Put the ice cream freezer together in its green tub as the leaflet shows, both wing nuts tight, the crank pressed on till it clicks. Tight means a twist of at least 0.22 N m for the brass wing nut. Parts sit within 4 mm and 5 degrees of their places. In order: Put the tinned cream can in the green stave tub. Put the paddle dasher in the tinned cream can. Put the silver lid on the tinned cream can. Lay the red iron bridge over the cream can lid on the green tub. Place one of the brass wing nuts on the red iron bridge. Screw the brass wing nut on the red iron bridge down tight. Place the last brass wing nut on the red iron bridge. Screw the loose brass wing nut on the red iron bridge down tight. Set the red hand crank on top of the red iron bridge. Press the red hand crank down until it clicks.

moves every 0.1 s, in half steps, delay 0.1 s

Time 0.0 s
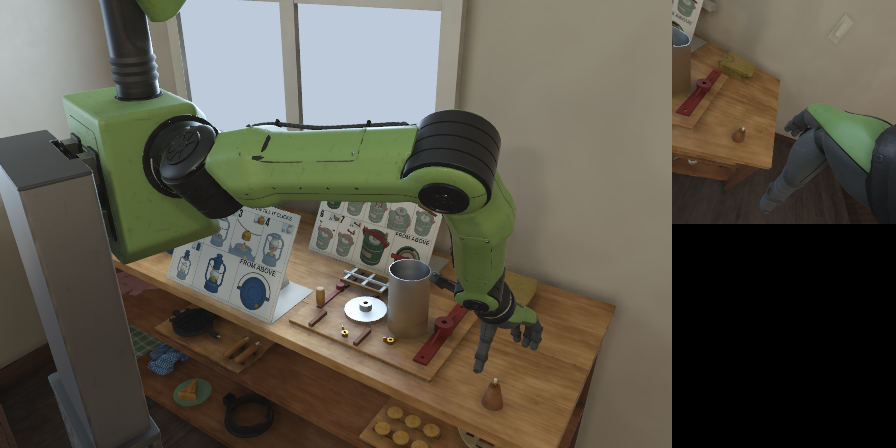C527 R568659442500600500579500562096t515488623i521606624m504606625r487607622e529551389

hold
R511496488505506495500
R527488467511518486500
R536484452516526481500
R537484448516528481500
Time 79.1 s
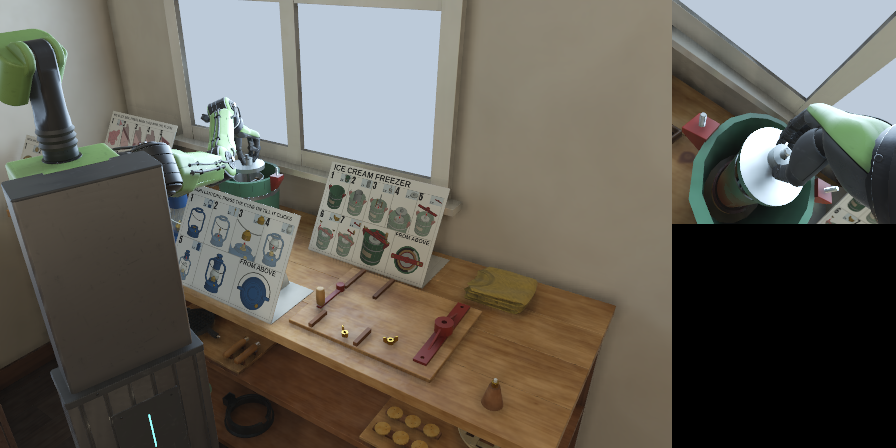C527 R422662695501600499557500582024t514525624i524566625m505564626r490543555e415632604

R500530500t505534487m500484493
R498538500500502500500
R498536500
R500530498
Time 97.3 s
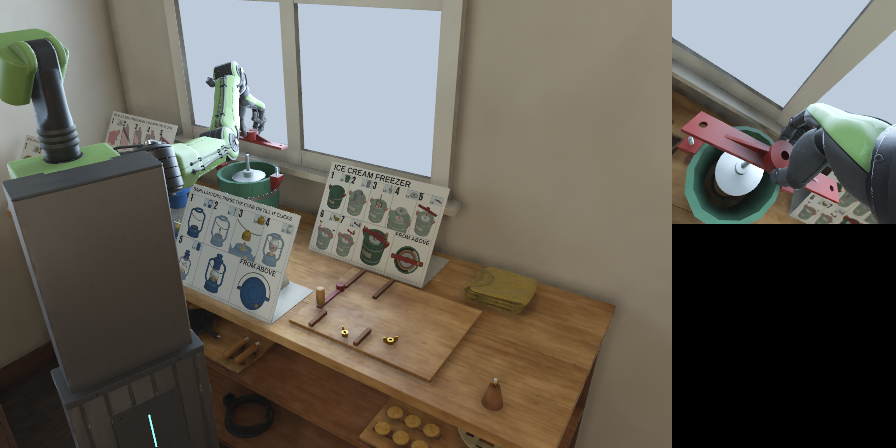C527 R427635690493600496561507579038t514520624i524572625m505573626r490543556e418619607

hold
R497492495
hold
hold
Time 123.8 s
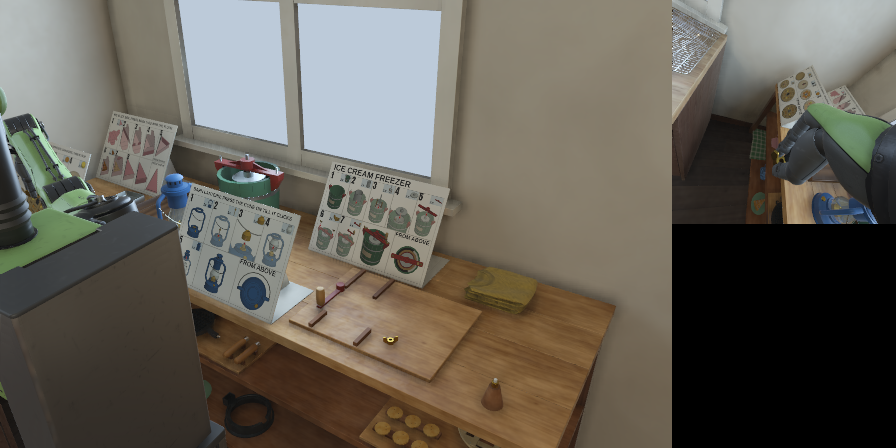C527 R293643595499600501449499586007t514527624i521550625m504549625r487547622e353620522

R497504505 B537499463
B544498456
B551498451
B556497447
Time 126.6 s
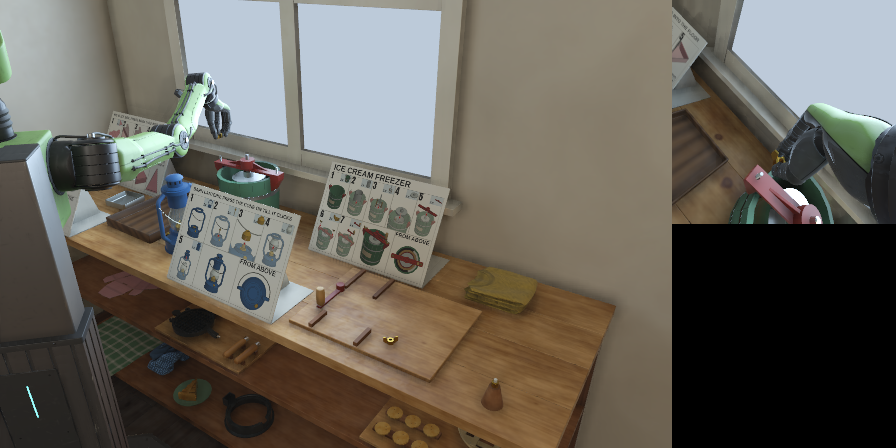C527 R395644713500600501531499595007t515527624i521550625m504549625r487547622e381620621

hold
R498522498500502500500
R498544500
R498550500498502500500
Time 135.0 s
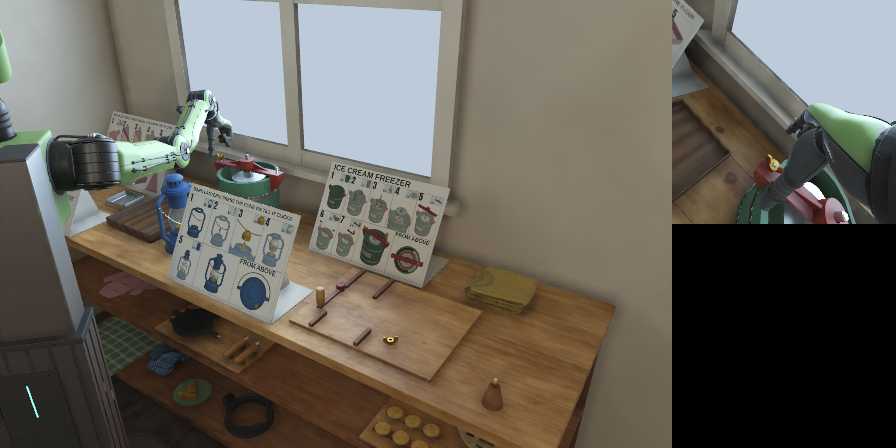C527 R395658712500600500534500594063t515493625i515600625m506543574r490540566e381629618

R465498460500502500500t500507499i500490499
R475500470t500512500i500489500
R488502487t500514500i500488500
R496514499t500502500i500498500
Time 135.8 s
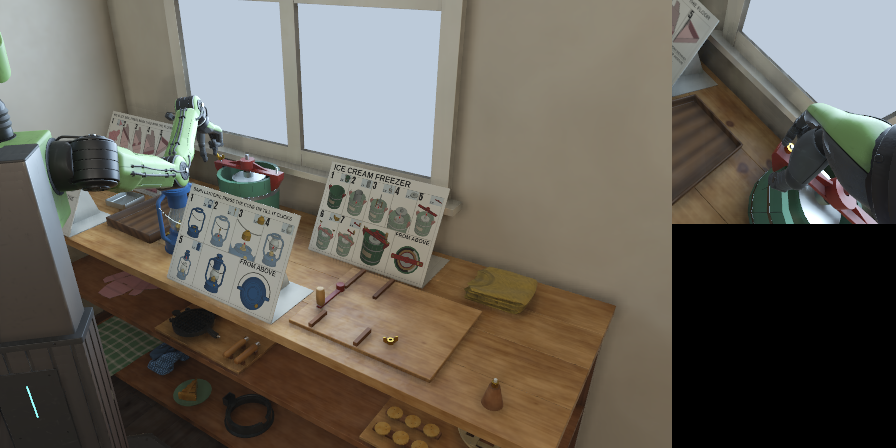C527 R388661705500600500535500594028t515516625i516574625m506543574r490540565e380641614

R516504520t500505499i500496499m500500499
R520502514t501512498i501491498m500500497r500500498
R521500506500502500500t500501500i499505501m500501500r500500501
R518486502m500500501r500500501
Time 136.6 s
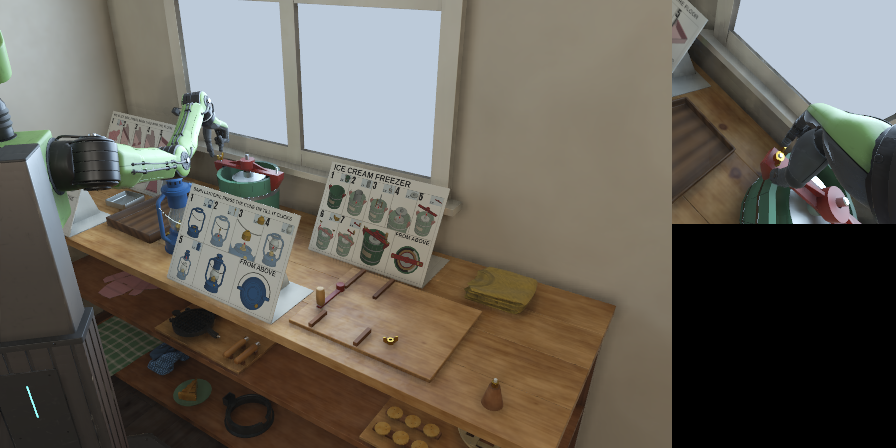C527 R393658708500600500537500593025t515520624i515576626m506543574r490540566e382635616

R503530476500506500500i501497500
R491528494i501496500
R480512500500496500500
R475500503500494500500
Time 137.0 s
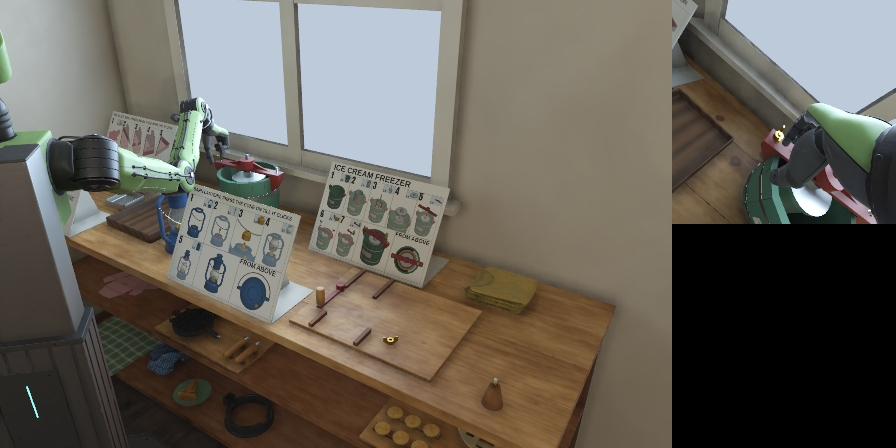C527 R394662701500600500542500591025t515519624i515575626m506543574r490540566e384644611

R478500508500492500500
R478500516500492500500
R480500520500492500500i501498500
R485500525500492500500
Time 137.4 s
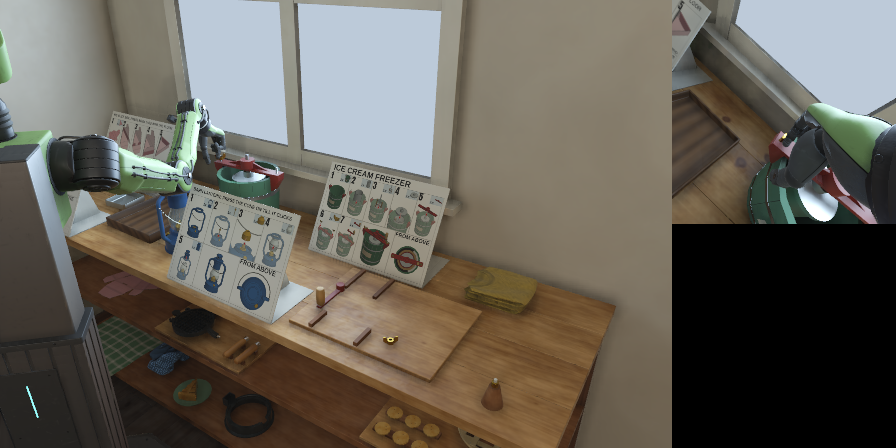C527 R390662702500600500538500592024t515519624i514575626m506543574r490540566e382644612

R490500529i502499500
R503502527500496500500i501502500
R514502521
R523502515500502500500i500504500
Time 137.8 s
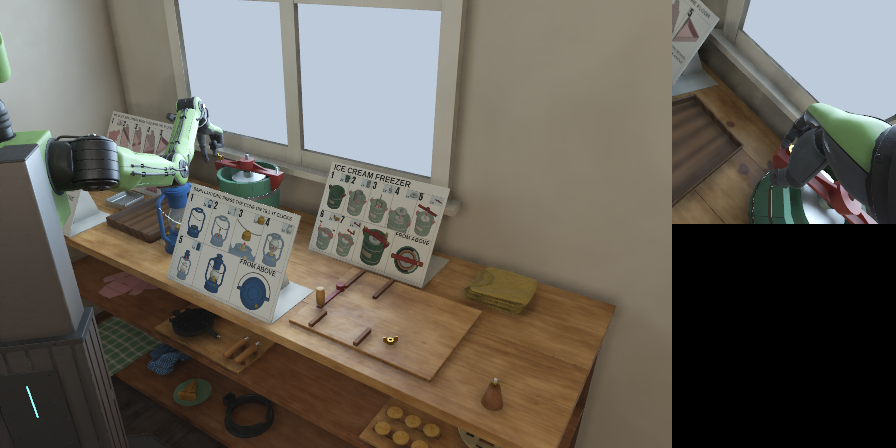C527 R388662707500600500534500594022t515519624i516570625m506543574r490540566e380639615

R525500509500504500500i500505500
R518486504i499506500
R508470500i499505500
R507470475500506500500i498504501
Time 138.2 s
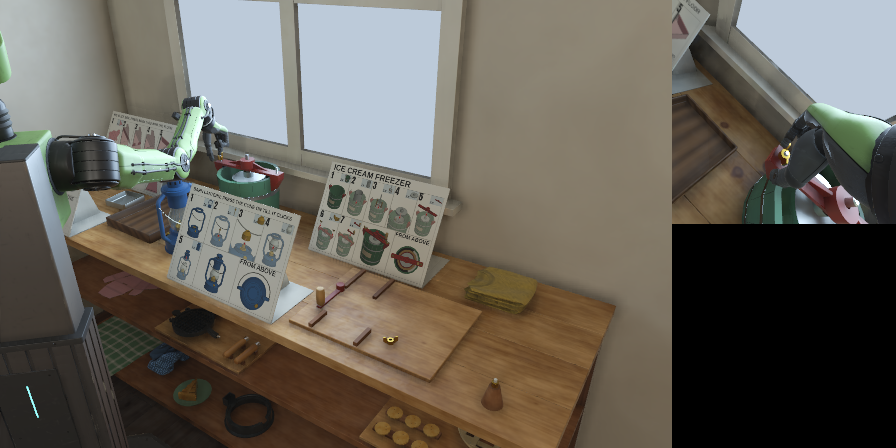C527 R392661709500600500536500593023t515520624i516573625m506543574r490540566e381635616

R507488444500514500500
R504516450500512500500i500499500
R500532478i500497500
R491528496
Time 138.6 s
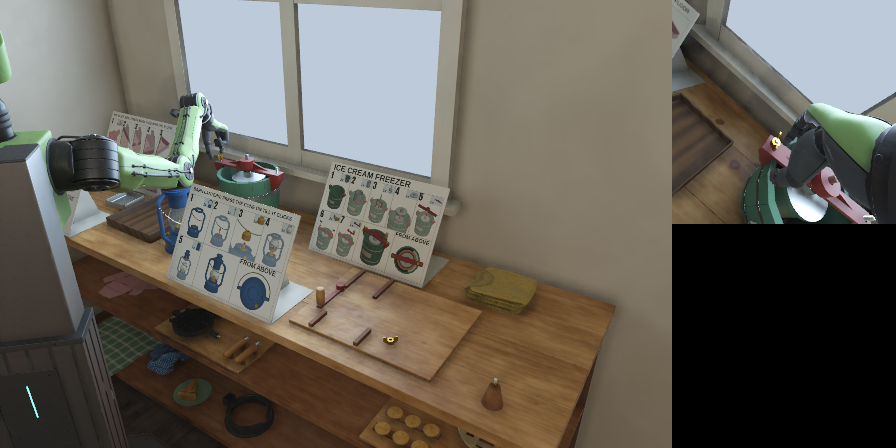C527 R394659702500600501542499591025t515520624i515577626m506543574r490540566e384642612

R482514498498496500500
R477500503500494500500
R476500507500492500500
R476500516500492500500
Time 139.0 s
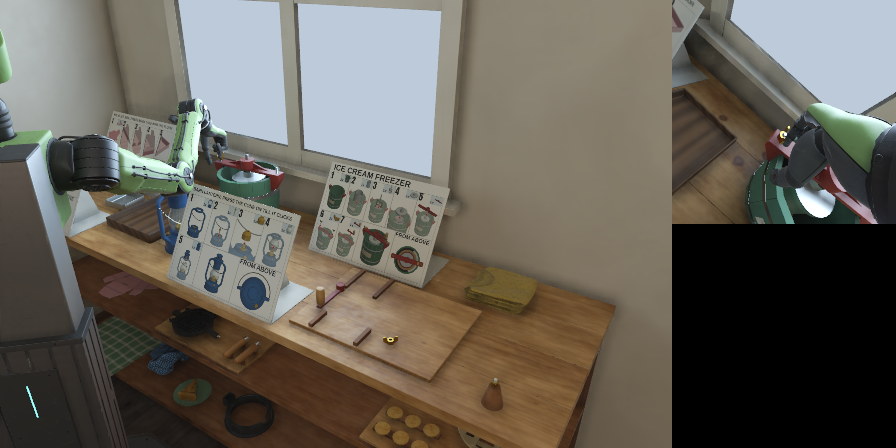C527 R392662701500600500540500592025t515519624i514576626m506543574r490540566e383644611

R480500520500492500500i502498500
R485500525500494500500
R490502529500494500500i502499500
R501502527i501502500
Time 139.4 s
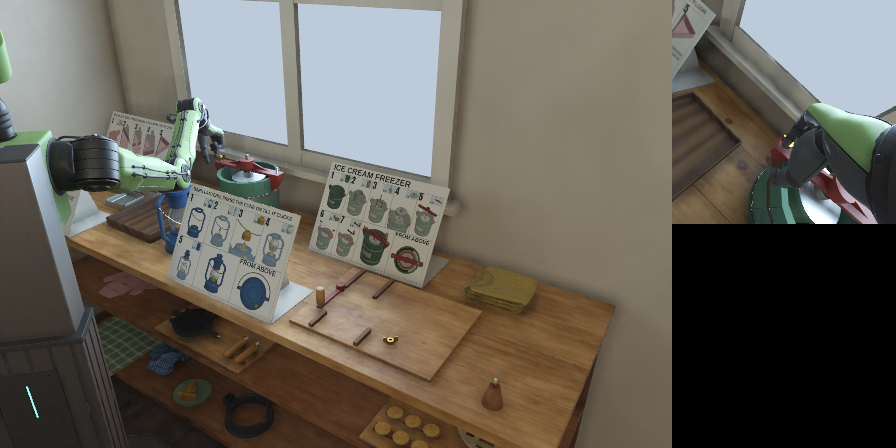C527 R389662704500600500536500593023t515519624i515571625m506543574r490540566e381642613

R514502523i500504500
R523502515500502500500
R525500507500504500500i499506500
R518486504
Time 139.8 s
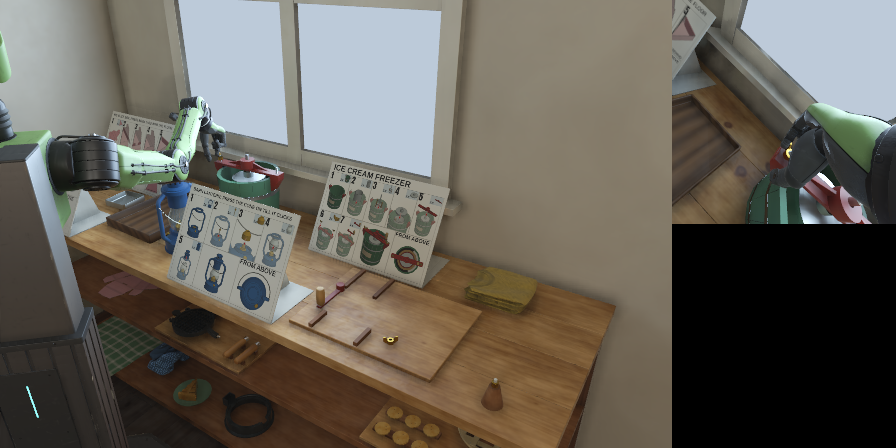C527 R391662709500600500535500594022t515520624i516570625m506543574r490540566e380636616

R508470500i499505500
R507472475500506500500
R507488444500512500500
R504514450500512500500i500499501
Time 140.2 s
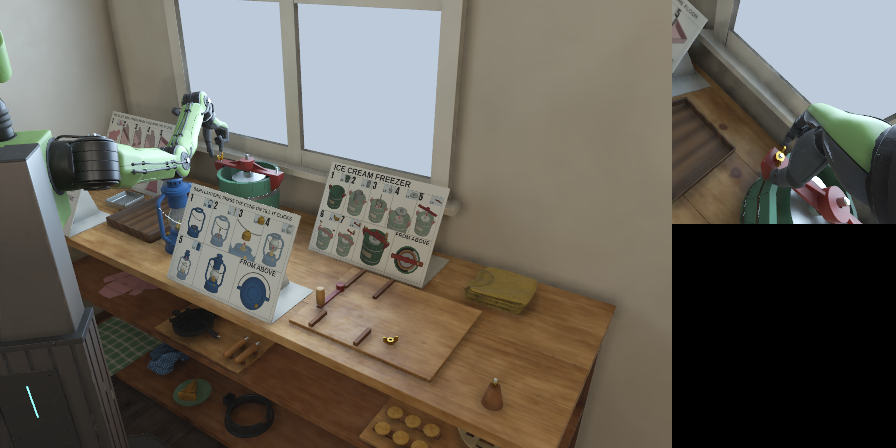C527 R393658708500600500537500593025t515520624i515576625m506543574r490540566e382635616

R500530478i500498501
R491530496i500498500
R482514500500496500500
R475502503500494500500
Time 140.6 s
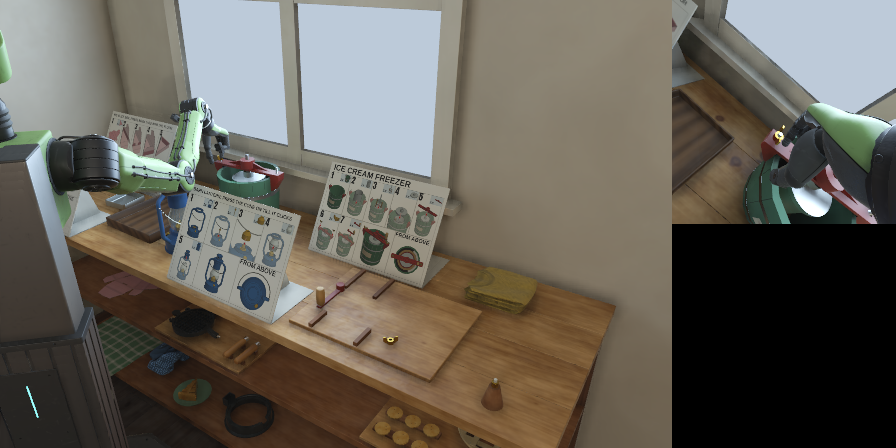C527 R394662701500600500542500591024t515520624i515575626m506543574r490540566e384644611

R476498507500492500500i500499500
R476500516500492500500
R480500520500492500500i501498500
R485500525500492500500i502498500
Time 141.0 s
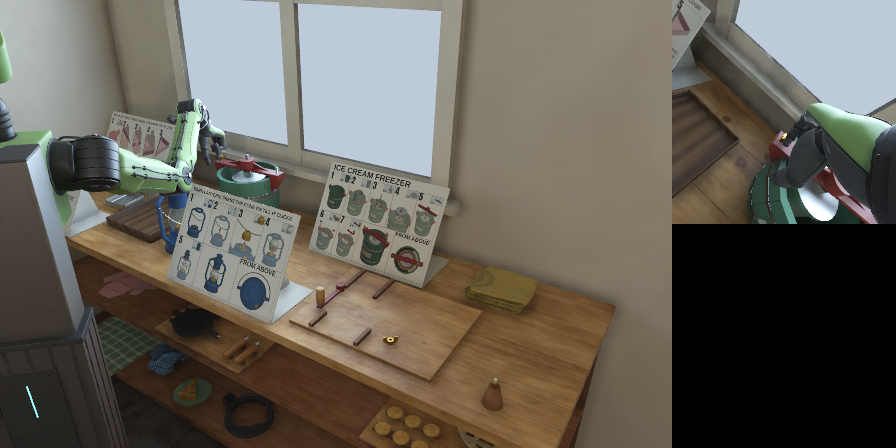C527 R390662702500600500538500592024t515519624i514575625m506543574r490540566e382644612

R490500529
R501502527500496500500
R512502523i500503501
R523502515500500500500i500504501
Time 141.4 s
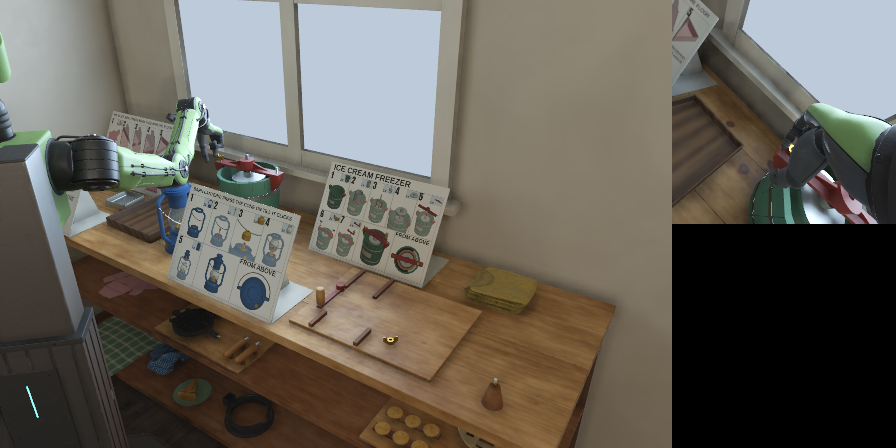C527 R388662707500600500535500594022t515519624i516570625m506543574r490540566e380639615

R527500508500504500500i500505501
R518486504i499506501
R508472502500500500500
R504472499i499504500
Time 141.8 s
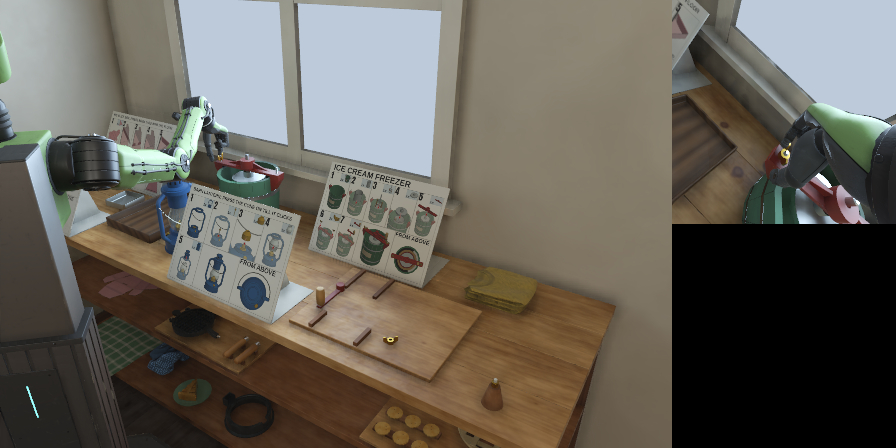C527 R392662709500600500536500593023t515520624i516573626m506543574r490540566e381635616

R502486498i499502500
Ri500499499
R500500500i500498499
R498500498
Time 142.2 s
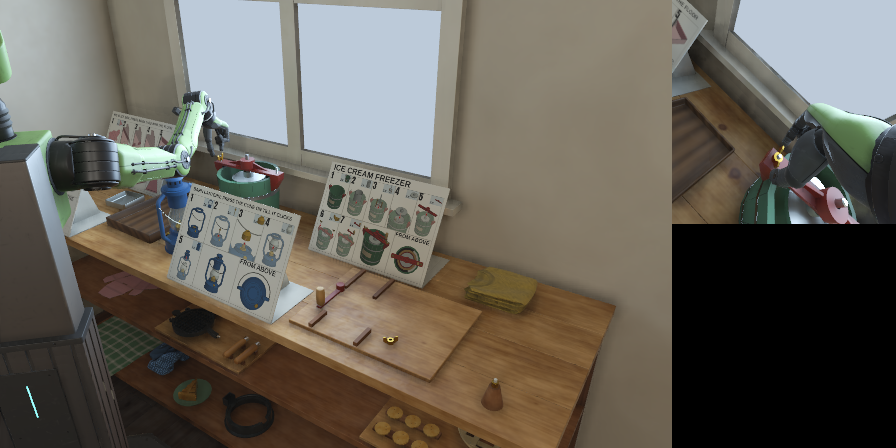C527 R393658709500600500536500593025t515520624i515576626m506543574r490540566e381633617

R503500474500506500500
R506502448500514500500
R506516452500512500500
R500530478
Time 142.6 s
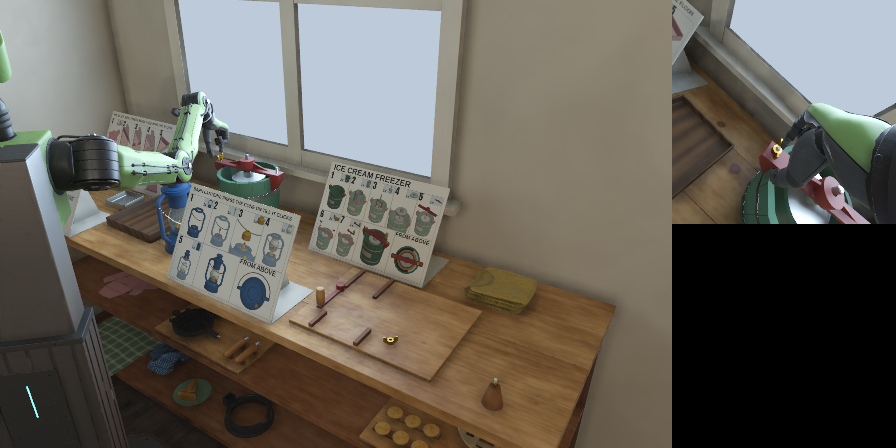C527 R394658704500600500540500592024t515520624i515574625m506543574r490540566e383639614

R491528496
R482514498500498500500
R480502500500496500500
R479500504500494500500
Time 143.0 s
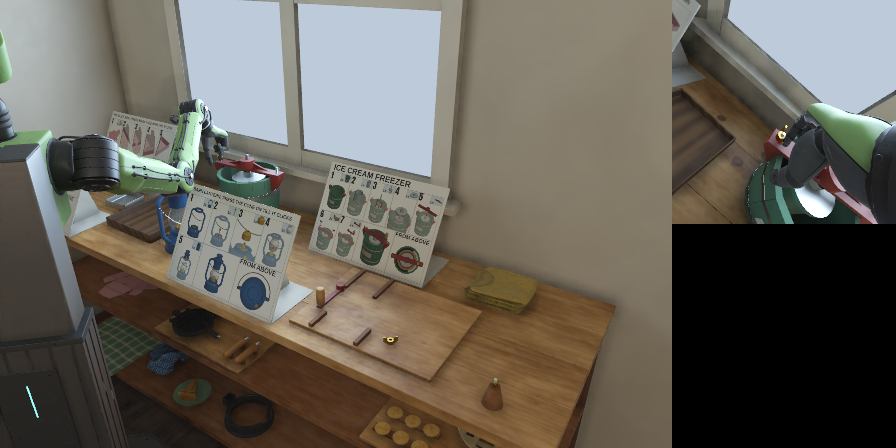C527 R393663701500600500541500591024t515519624i515575625m506543574r490540566e383645611

R480500510500492500500i501498501
R478500516500492500500i501497501
R482500519498494500500
R485500523500494500500i502497500
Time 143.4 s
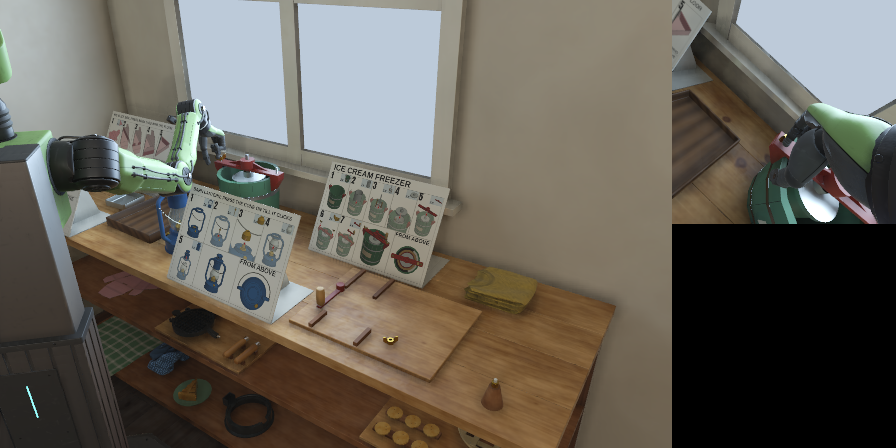C527 R390663702500600500538500593024t515519624i514575626m506543574r490540566e382644612

R491502525500494500500
R499502524i501502500
R510502522i500504500
R517500518i500505500
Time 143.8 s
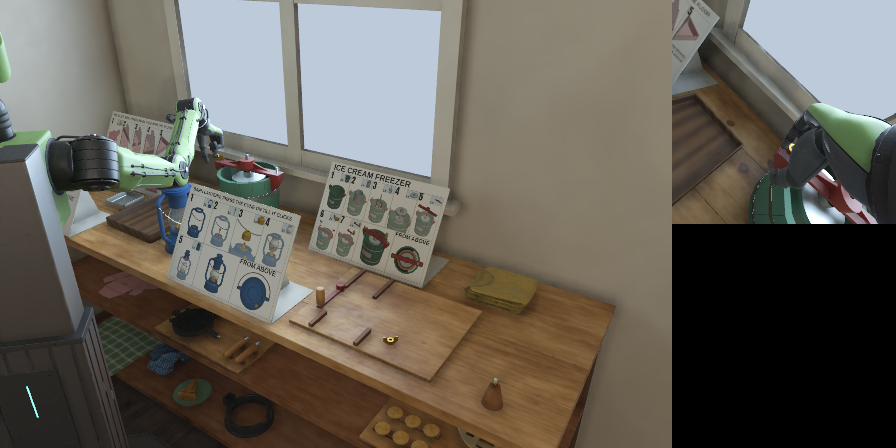C527 R388663706500600500535500594022t515519624i516569625m506543574r490540566e380640614

R520500510500502500500i499506500
R521500506i499506501
R516486503500502500500i499506501
R509470498i499505501
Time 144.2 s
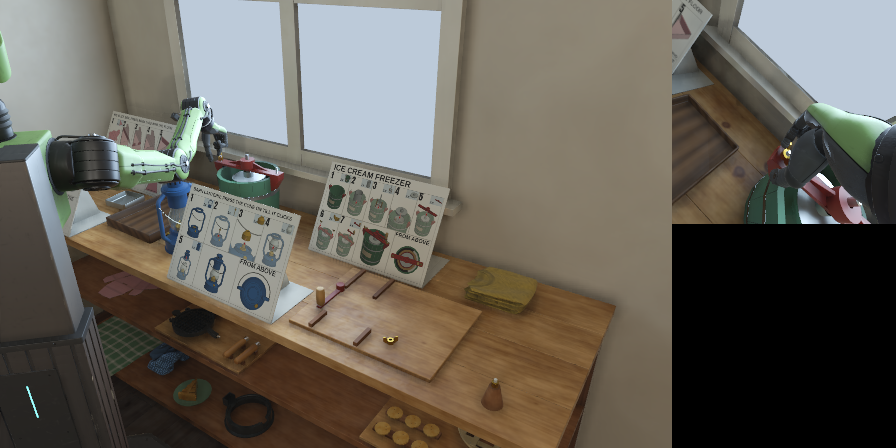C527 R392663709500600500535500594023t515520624i516572625m506543574r490540566e381636616

R507472475500506500500i499504500
R507488446500514500500
R504514450500512500500i500498499
R501532476500506500500i500497500
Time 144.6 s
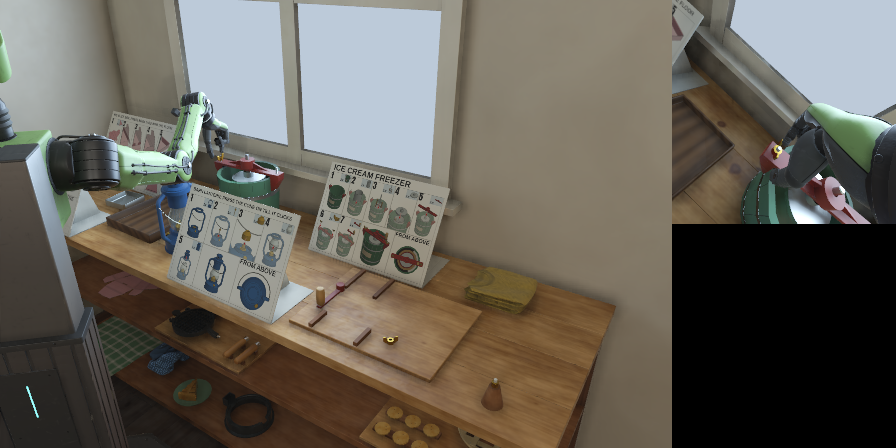C527 R394658704500600500540500592026t515520624i515578626m506543574r490540566e383639614

R491530496498500500500i500497500
R480514500500496500500
R475500503500494500500
R476500507500492500500
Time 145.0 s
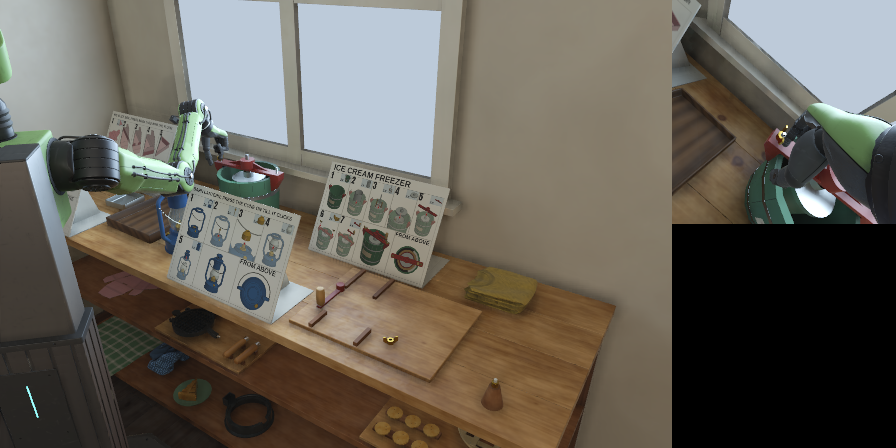C527 R393663701500600500541500591024t515519624i514575626m506543574r490540566e383645611

R478500516500492500500i501498500
R479500522500492500500
R485500525500492500500i502498500
R490502527
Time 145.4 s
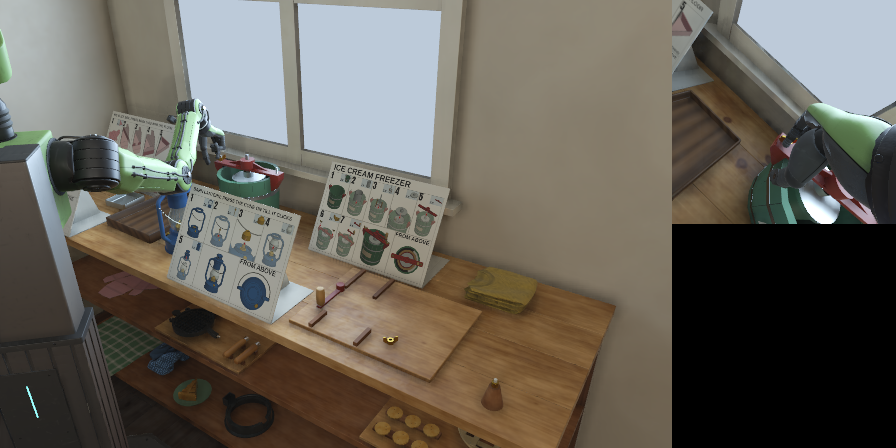C527 R390663703500600500537500593024t515519624i514573625m506543574r490540566e381643613

R503502525500496500500
R514502523i500504500
R523500515500502500500
R525500509500504500500i500505500
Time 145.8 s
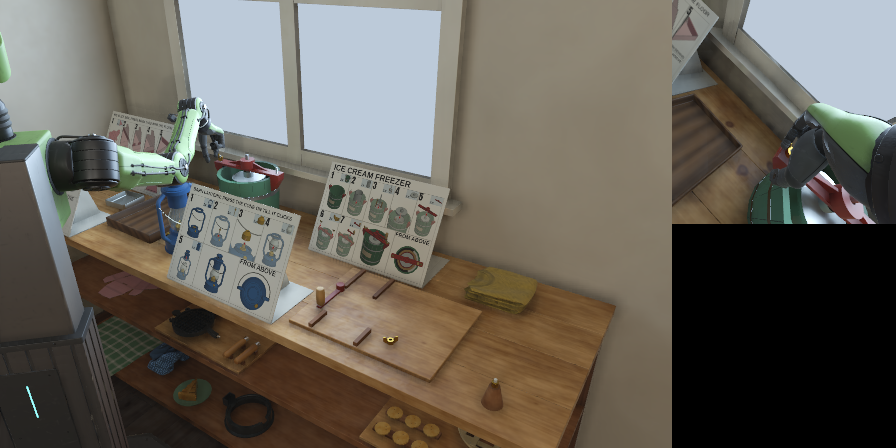C527 R389663708500600500534500594022t515519624i516570625m506543574r490540566e380638615

R518486504i499506501
R509470498
R505472475500506500500i499504500
R507488446500514500500i499502500
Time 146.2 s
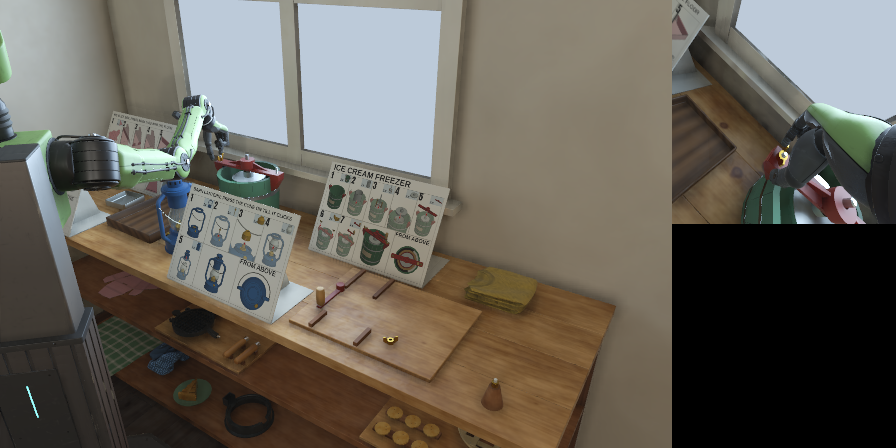C527 R393660709500600500536500593024t515520624i516575626m506543574r490540566e381635616

R506514450500512500500i500499500
R501530476i500498500
R491530496
R480514500498496500500i500498500
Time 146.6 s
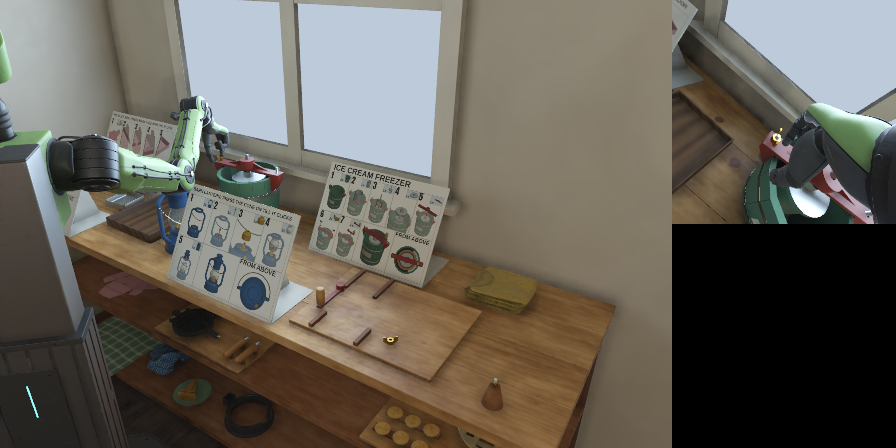C527 R394661701500600501542499591025t515520624i515576626m506543574r490540566e384644612

R477502503500494500500
R476500507500492500500
R476500516500492500500
R479500522500492500500i501498500
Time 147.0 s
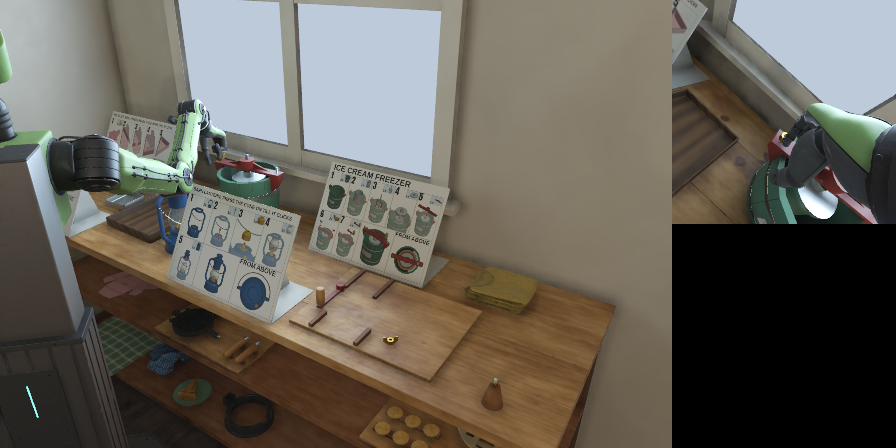C527 R391663701500600500539500592025t515520624i514576626m506543574r490540566e382644611

R485500525500492500500i502498500
R490502527
R501502527500496500500
R514502523i500503500
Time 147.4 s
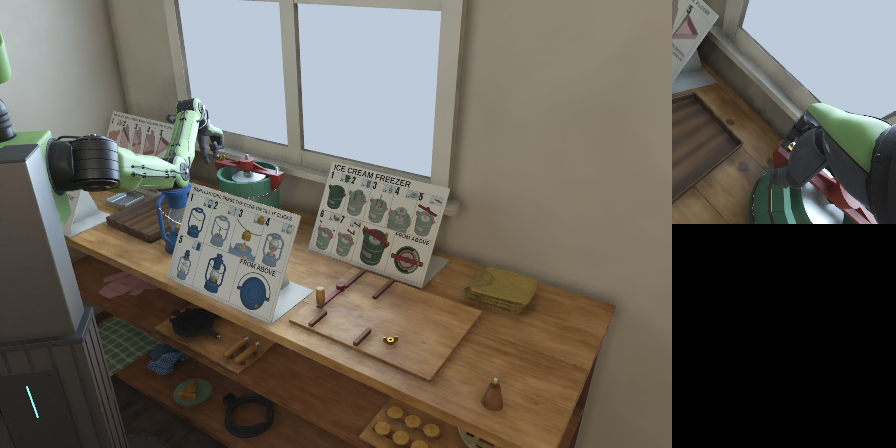C527 R388663706500600500535500594022t515520624i516570625m506543574r490540566e380641614

R523502515500502500500i500504500
R525500507500504500500i499505500
R518486504i499506501
R510470502
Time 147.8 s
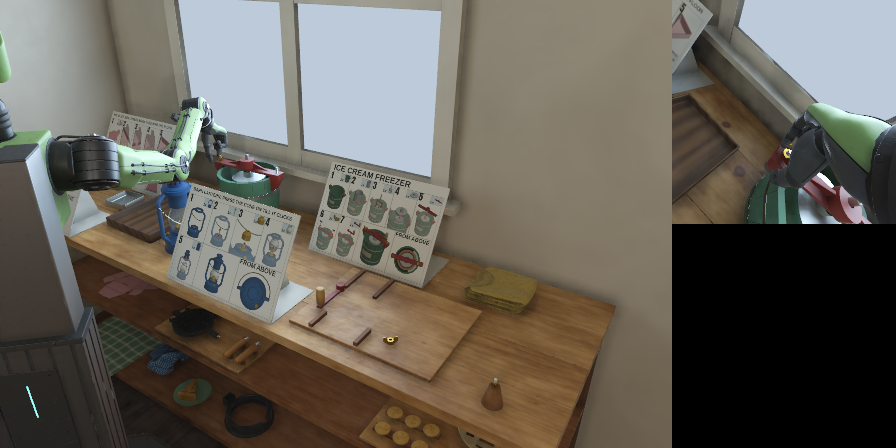C527 R392663709500600500535500594023t515520624i516572625m506543574r490540566e381636616

R504472499i499504500
R500486498
Ri500499500
R500500500i500498500
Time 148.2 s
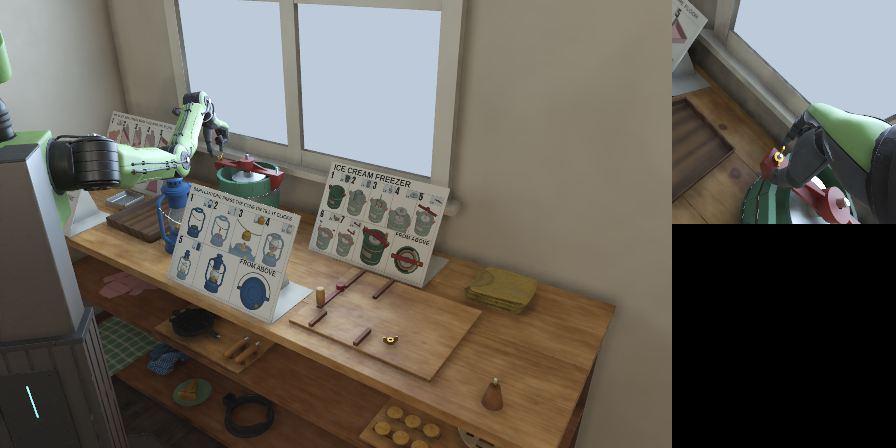C527 R393658709500600500536500593025t515520624i515577625m506543574r490540566e381634617

R500500498
R503500476500506500500i500498500
R505504448500514500500
R504516452500512500500
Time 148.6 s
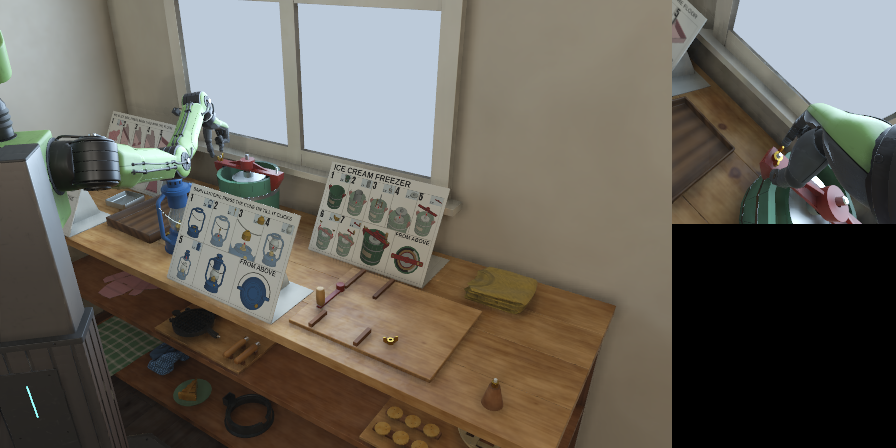C527 R393658708500600500537500593024t515520624i515575625m506543574r490540566e382636616

R500530478
R493526496
R484514499498498500500
R480502500500496500500
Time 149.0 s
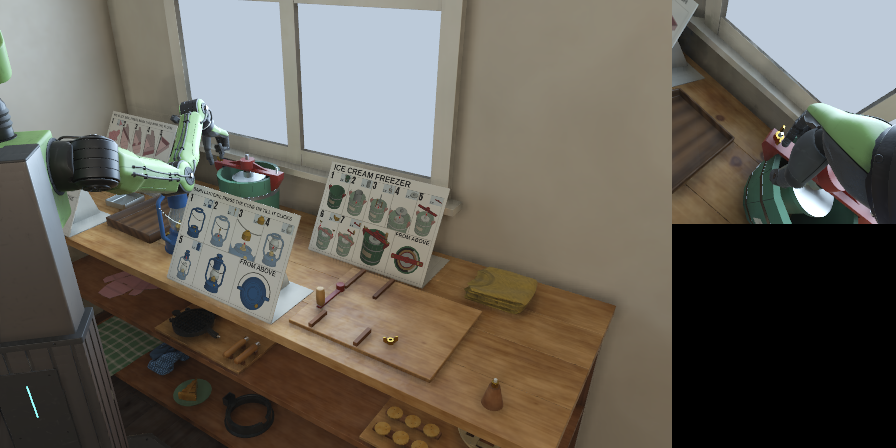C527 R394663701500600500542500591024t515520624i515574626m506543574r490540566e384644611

R479500504500494500500
R480500510500492500500
R478500516500492500500
R482500519500492500500i501498500
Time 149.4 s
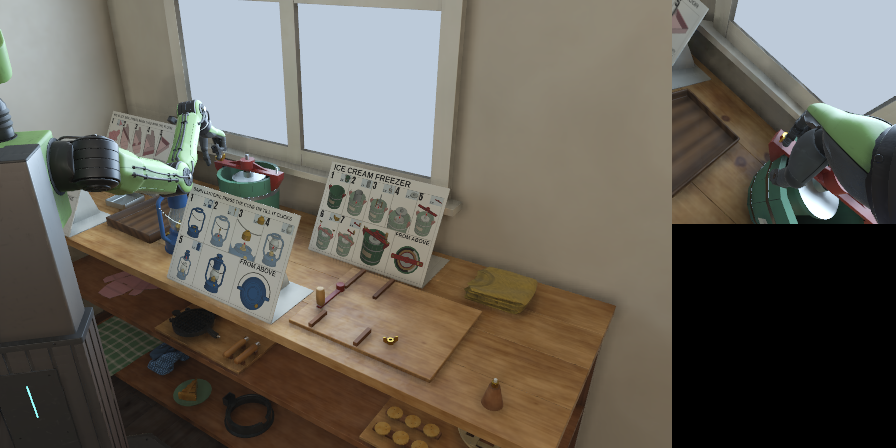C527 R391663702500600500539500592024t515520624i514575626m506543574r490540566e382644612

R485500523i502499500
R491502525500494500500
R499502524
R510502520i500504500
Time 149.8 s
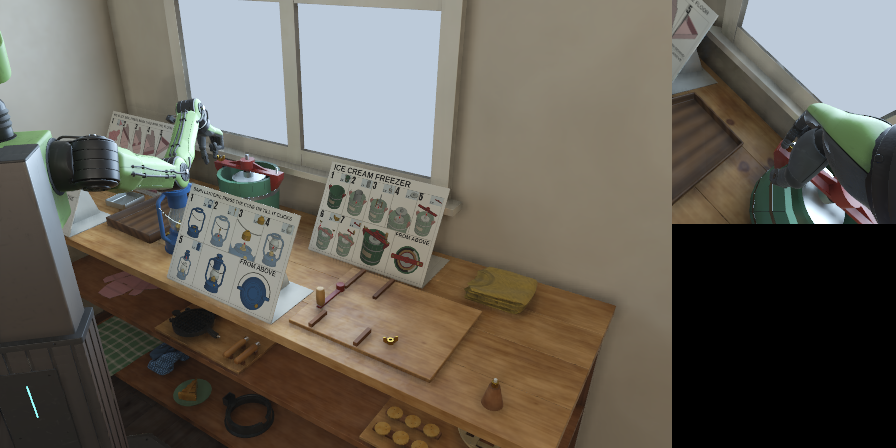C527 R388663705500600500535500594022t515520624i516571625m506543574r490540566e380641614

R519500516
R522500511500502500500i499505500
R521498506500504500500i499505501
R516486503i499505501
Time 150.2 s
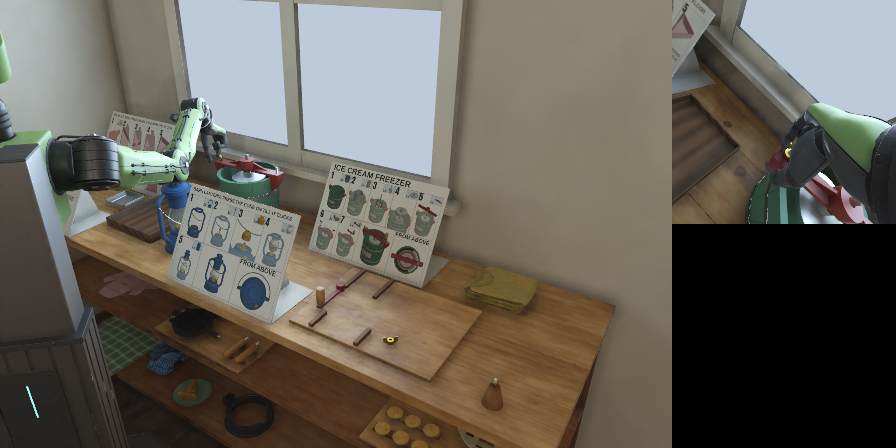C527 R391663709500600500535500594023t515520624i516571625m506543574r490540566e380637616

R508472500i499505501
R507472475500506500500
R507488446500512500500
R504514450500512500500i500498500
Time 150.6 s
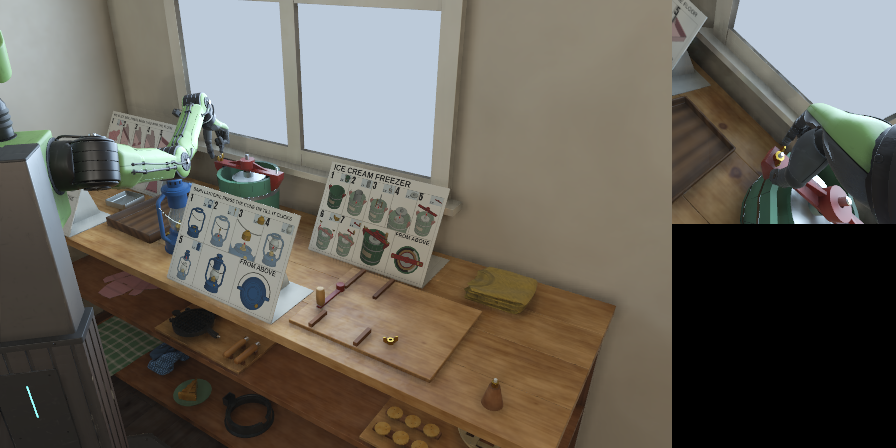C527 R393659708500600500537500593025t515520624i515577626m506543574r490540566e382636616

R501532476i500497499
R491528494
R480514500500496500500
R475502503500492500500
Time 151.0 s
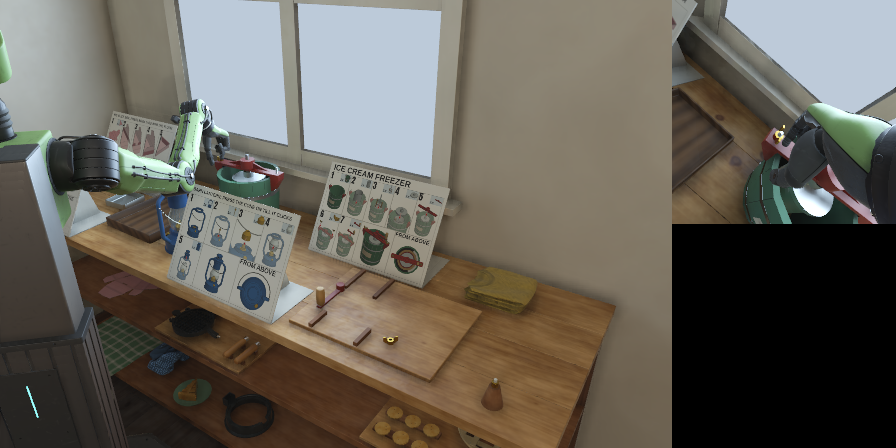C527 R394663701500600500542500591024t515519624i515575625m506543574r490540566e384644611

R476500507500492500500
R478500516500492500500
R479500522500492500500i501498501
R485500525500492500500i502498501
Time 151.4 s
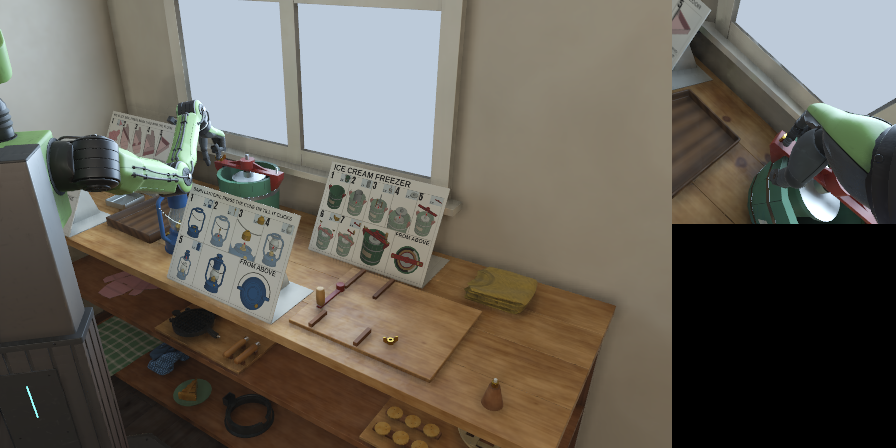C527 R391663702500600500538500592024t515519624i514575625m506543574r490540566e382644612

R490502529
R496502522500496500500
Ri500504500
R504488503i500506500
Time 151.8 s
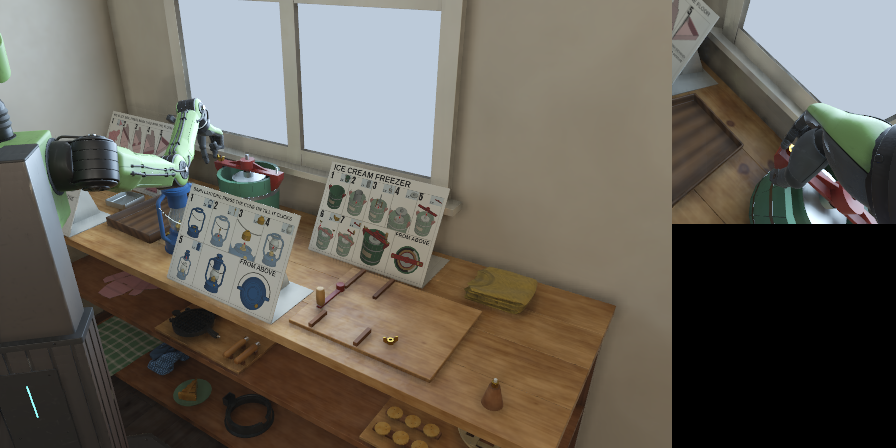C527 R388663707500600500535500594022t515519624i516569625m506543574r490540566e380640614

R504472501
R504472501i499507501
R502486500i499503500
Ri499499500
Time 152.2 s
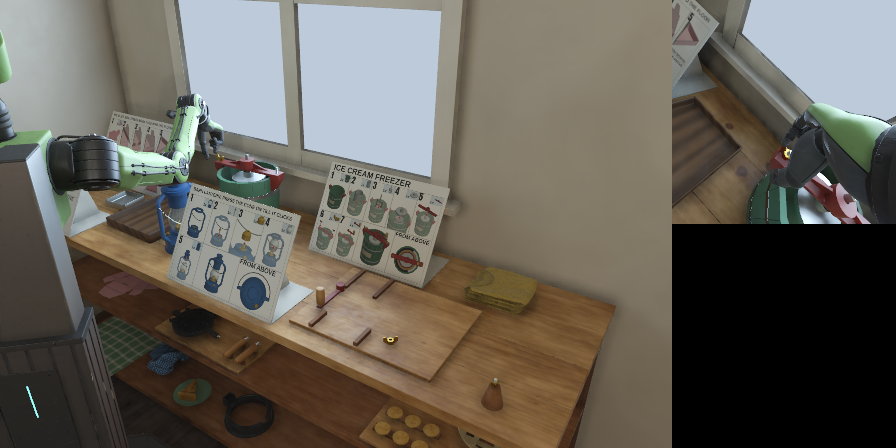C527 R389659707500600501534499594024t515520624i516575625m506543574r490540566e380638615

hold
R500498500
R516472493498504500500
R536440485496508501500
